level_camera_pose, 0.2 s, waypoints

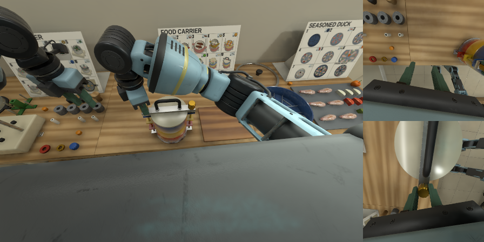R -135 357 258, 0 100 0, 42 0 -91, 26. L -327 323 257, 0 100 0, 99 0 -14, 43. Base. Head -6 60. Camera 556, 0 87 50, 100 0 0
R466589314500600500542500409026 L418581314500600500599500486043 B500500500 E500500

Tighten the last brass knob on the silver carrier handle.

R466589314500600500544500410041 E501500
